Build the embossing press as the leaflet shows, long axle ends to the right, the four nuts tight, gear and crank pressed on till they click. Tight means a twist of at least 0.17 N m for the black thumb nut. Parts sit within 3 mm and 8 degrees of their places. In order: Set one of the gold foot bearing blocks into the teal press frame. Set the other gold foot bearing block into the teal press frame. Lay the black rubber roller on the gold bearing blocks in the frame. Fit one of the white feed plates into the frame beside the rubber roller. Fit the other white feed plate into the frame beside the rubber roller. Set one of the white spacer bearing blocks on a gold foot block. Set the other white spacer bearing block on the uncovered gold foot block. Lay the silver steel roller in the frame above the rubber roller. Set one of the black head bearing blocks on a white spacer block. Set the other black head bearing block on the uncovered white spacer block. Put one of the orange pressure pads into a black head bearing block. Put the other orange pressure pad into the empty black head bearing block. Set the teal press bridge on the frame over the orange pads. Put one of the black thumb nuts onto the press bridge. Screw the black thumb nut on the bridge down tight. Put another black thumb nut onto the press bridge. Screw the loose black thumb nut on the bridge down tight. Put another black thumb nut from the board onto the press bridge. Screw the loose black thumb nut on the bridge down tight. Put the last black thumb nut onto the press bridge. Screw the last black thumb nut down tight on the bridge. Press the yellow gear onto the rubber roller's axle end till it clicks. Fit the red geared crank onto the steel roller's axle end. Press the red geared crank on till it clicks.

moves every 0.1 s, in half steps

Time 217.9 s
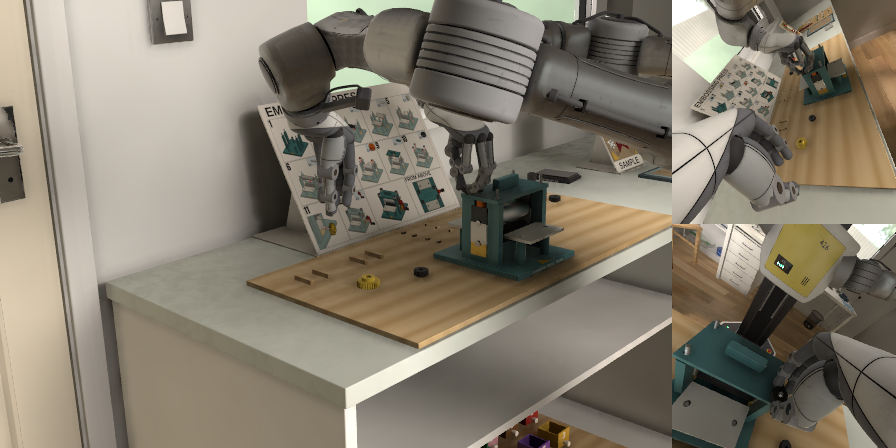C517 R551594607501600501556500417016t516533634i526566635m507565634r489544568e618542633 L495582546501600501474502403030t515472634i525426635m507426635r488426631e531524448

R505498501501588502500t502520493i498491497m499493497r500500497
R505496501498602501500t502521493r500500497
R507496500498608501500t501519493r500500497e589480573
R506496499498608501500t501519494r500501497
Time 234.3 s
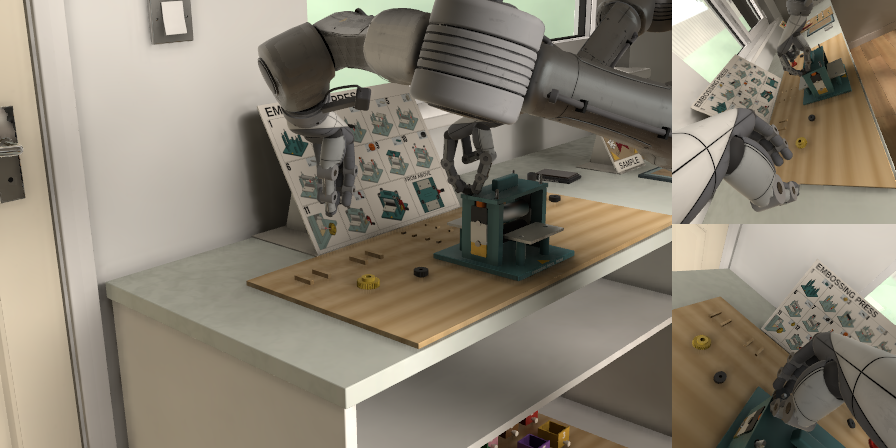C517 R550594607499600498425500566014t516535634i525562634m507568635r489545561e639522646 L495582545502600501474502403030t515472634i525426635m507426635r488426631e531524448

R506500506502520499500t501521493r500502499
Rt501521493i499496499m498488495
Rt501520493
Rt501519494
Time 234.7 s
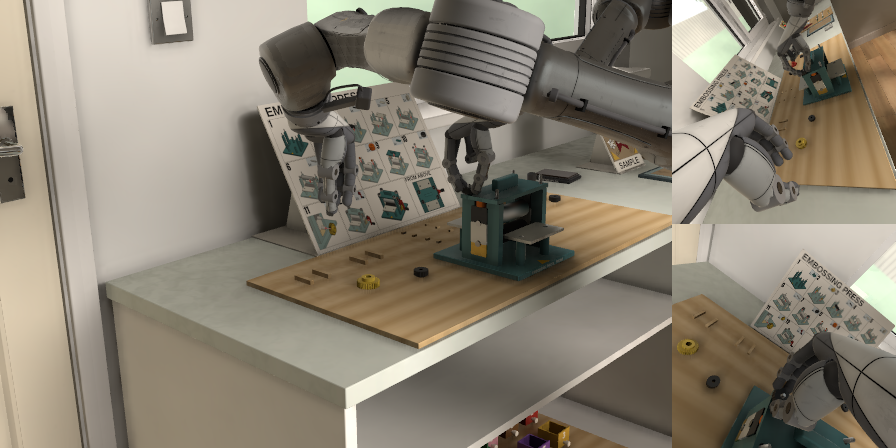C517 R550594607499600499431500572015t516534634i526562634m507568635r489547560e637520644 L495582546502600501474501403030t515472634i525426635m507426635r488426631e531524448

R506500506501506497500t500509498i499498500m500494498
R505498504501510497500t500499500i500499500m501500500
R505498504500494500500i500500499m501501500
R506498503500468500500i500500499m501501500
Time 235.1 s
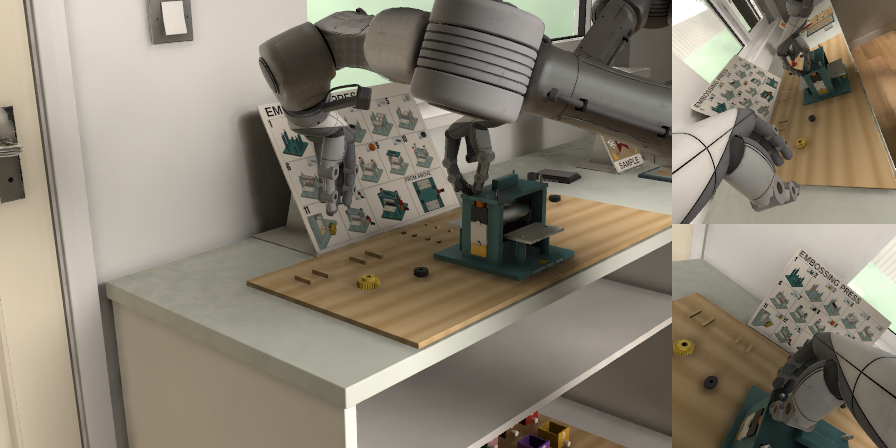C517 R550594608499600499432500573018t515532634i526564635m507568636r489547560e637520644 L495582546502600501474502404030t515472634i525426635m507426635r488426631e531524448

R506496503501440497500t500501500i500501500m500501500
R505496501501420497500t500499500i500501500m500502500e553516543
R505494501500408500500t499496500i499504500m500505500r500499501
R504494502498404501500i499506500m500504500r500498505e553512536
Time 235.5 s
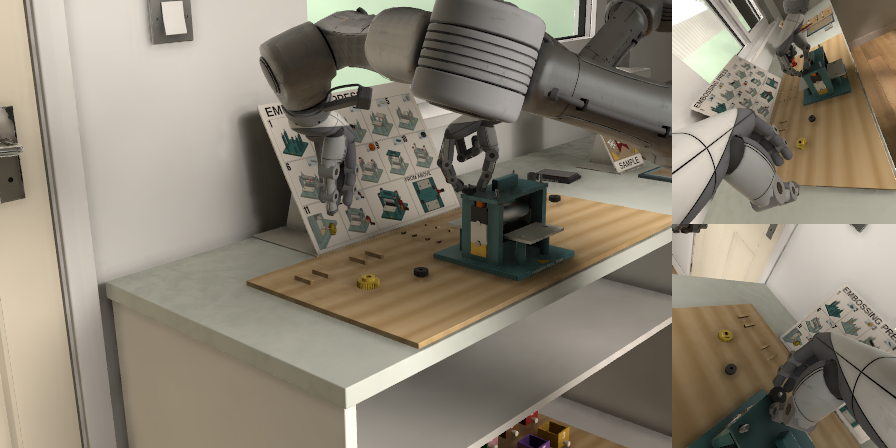C517 R551594608501600500407501536021t515531634i526567635m508570635r489547560e647523652 L495582546502600501474501404030t515472634i525426635m507426635r488426631e531524448

R504494502498408501500i499506500r500499505
R504494502498414501500m499500500r500499506
R503496501497418502500i500501501r500499506
R500498500497418502500e492550514
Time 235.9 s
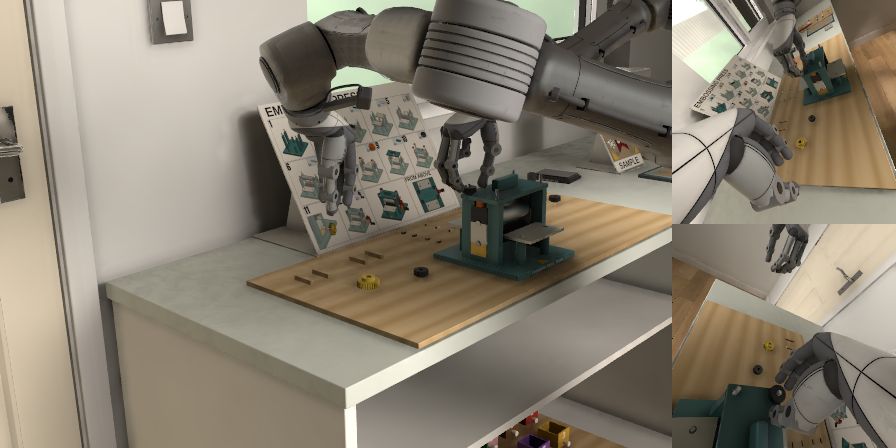C517 R551593608501600501407502463029t515528634i525574635m507573636r489545567e653523654 L495582546502600501474501403030t515472634i525426635m507426635r488426631e531524448

R500500500498420501500t500501500i500499500r500499504e477582516
R503500501498428501500r500499502
R503498498498440501500
R504496495498464501500
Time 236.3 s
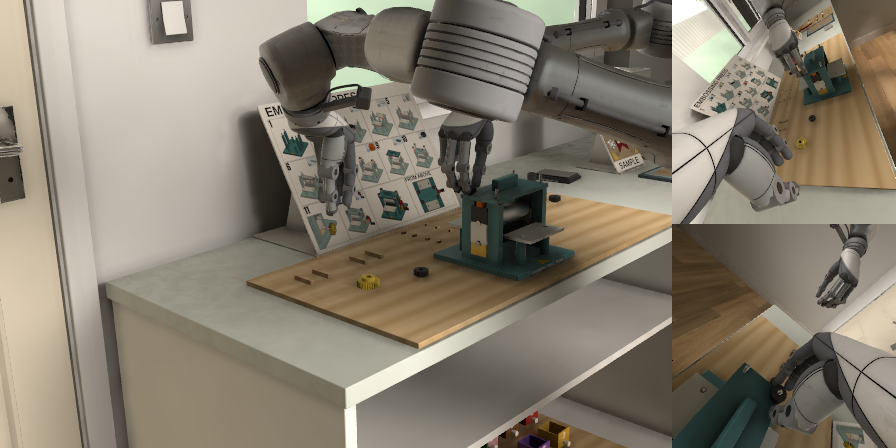C517 R551594608500600501438501421028t515529634i525573635m507573636r489543571e648537657 L495582546502600501474501403030t515472634i525426635m507426635r488426631e531524448

hold
hold
hold
R500502500t500502500i500499500m500498500
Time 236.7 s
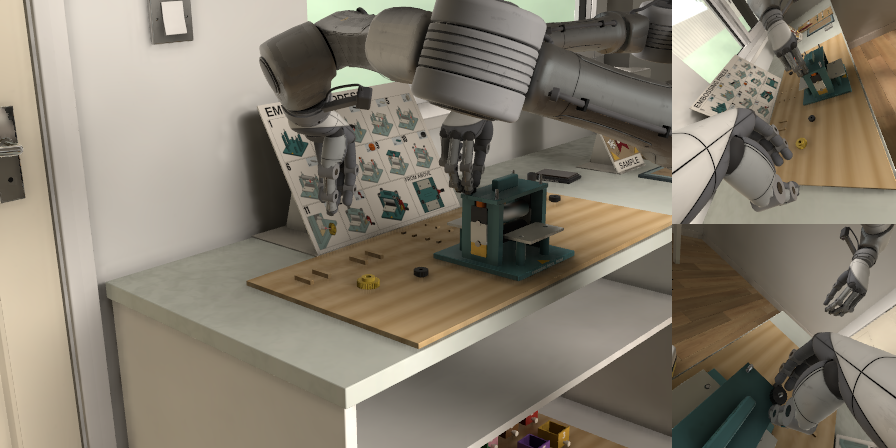C517 R551593607500600500443500418028t515529634i525573635m507573636r489543571e647538656 L495582546502600501474501403030t515472634i525426635m507426635r488426631e531524448

R497506499t501505500i500496500m500495500
R499504498499498498500t501505500m500495500
Rt501505500i500496500m500494500
R503500498t500500499i500496500m500495500
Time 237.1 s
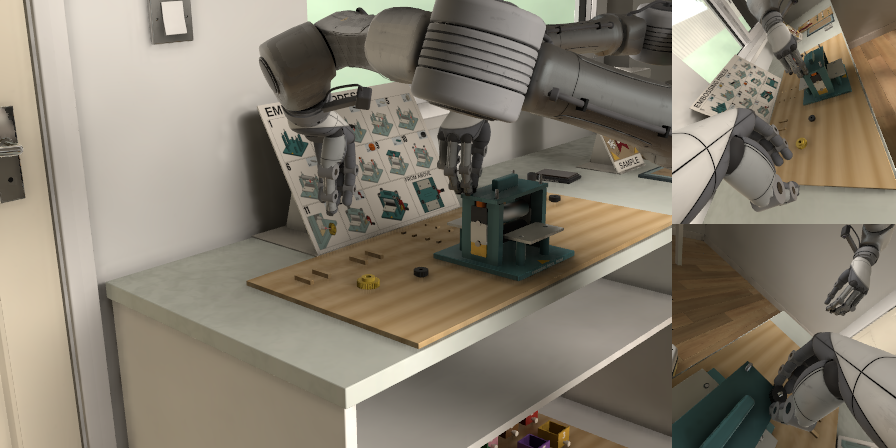C517 R551594607501600500443501418020t515532635i525569635m507568636r489543571e646539656 L495582546502600501474501403030t515472634i525426635m507426635r488426631e531524448

R503500498501504502500i500495500
R503500498501524502500t501508498i500498499m500497498
R503500501500546500500t502520495i499494498m500493496r500500497e523462503
R504500502500564500500t504531489i498490496m499488494
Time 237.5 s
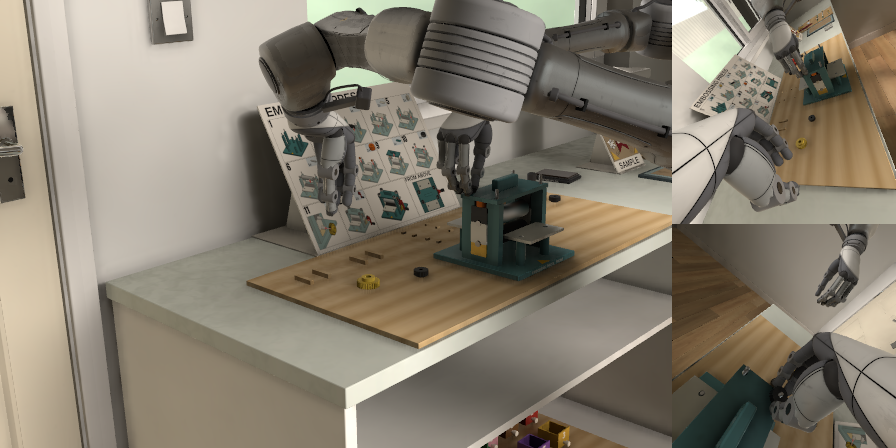C517 R551595607501600500430501429013t516535634i525566635m507564634r489543571e649535656 L495582546502600501474501403030t515472634i525426635m507426635r488426631e531524448

R503498501501576502500t503528489i498488495m499488494r500500497
R502498499501582502500t502524490i498490496m499490496r500500497
R501496497499582503500t502522492m500492497r500500497
R503496494499584503500t502520492i498491497r500500497
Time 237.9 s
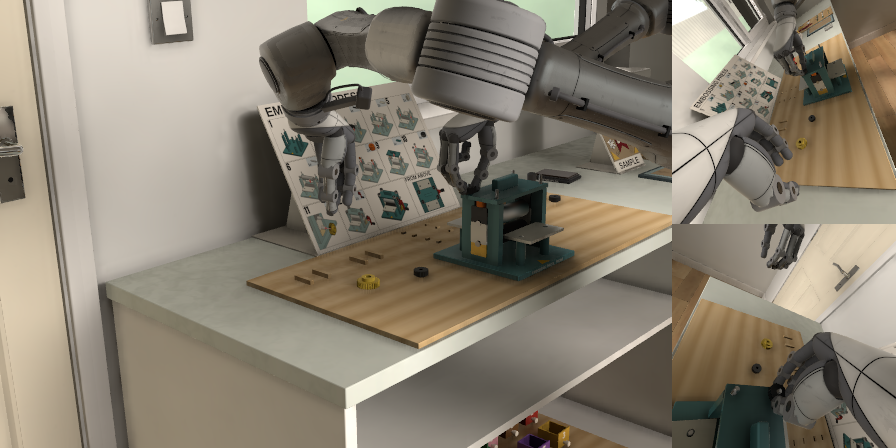C517 R551595609501600500402501481006t517539633i526565634m506557632r489543566e652524655 L495582546502600501474501404030t515472634i525426635m507426635r488426631e531524448

R502498492499588503500t502518493i498492498m500497499r500501497
R501498490499590503500t501516495i498492498m500497499r500501497
R501498486500590500500t501513496i499494499m500502501r500501497e439488459
R497498488502582499500t501512497r500501497e437480451
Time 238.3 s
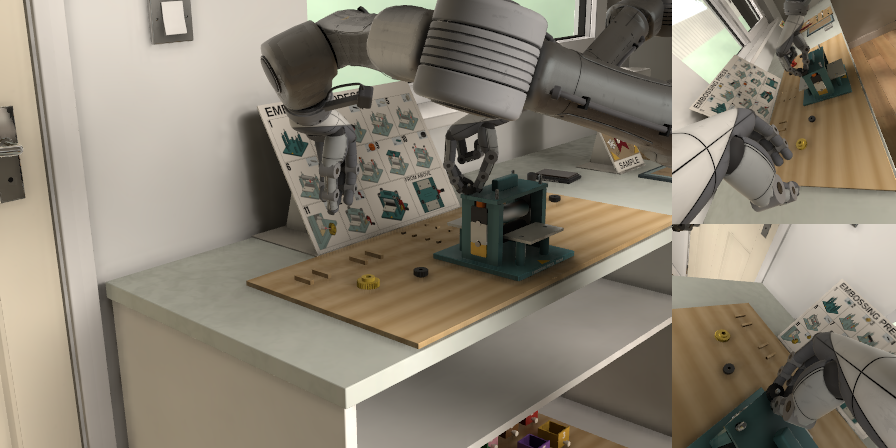C517 R551595609500600498407501538006t517538633i525565635m506555631r489544563e645524650 L495582546501600501474501404030t515472634i525426635m507426635r488426631e531524448

R498496492503566501500t501510497i499495499m500502501e446484455
R498498492501542502500t501509498i499496499r500501499
R497498495500518500500t501507498i500497499m501501501r500501499
Rt500506498i500498499m501501501r500501501
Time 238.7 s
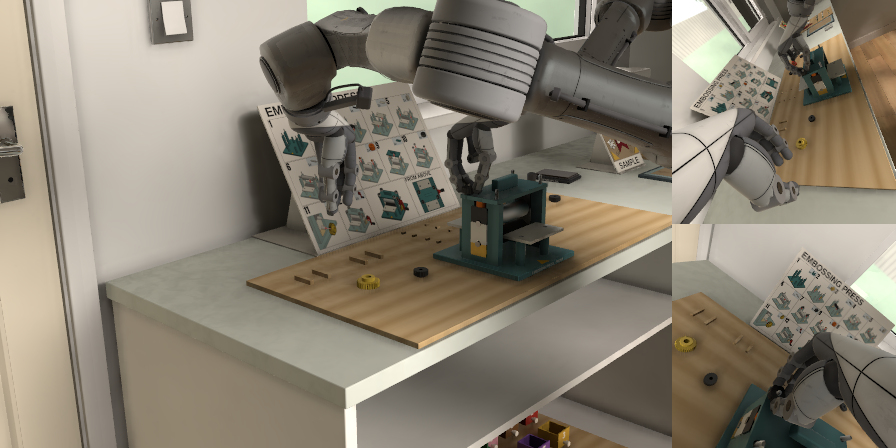C517 R551595608499600499431500572009t516537634i525565635m506559633r489546561e638521644 L495582546502600501474501404030t515472634i525426635m507426635r488426631e531524448

Rt500505499i500499500r500500502
Rt501504499m500501501r500499503
R498498497500504500500t500503499i500499500r500499500
R499496498500510500500t500501500i500500499m500499499r500500499
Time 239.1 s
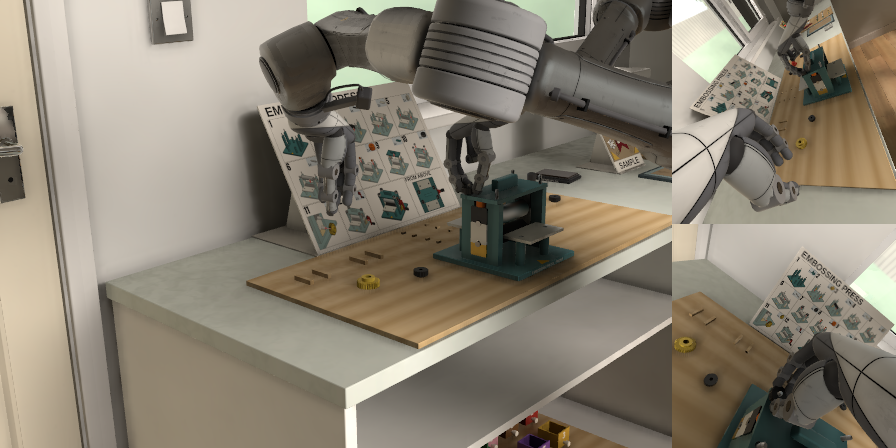C517 R551594608500600499432500573011t516535634i526564635m506561635r489545563e637521644 L495582546502600501474501403030t515472634i525426635m507426635r488426631e531524448

R500496500500494500500t500500499i500501500m500501499
R499496498500466500500t500500499i500502500
R501496497500440500500t500499500i500503501m500503500r500500501
R501494497501418502500t500498500i500503500m501505500e549516541
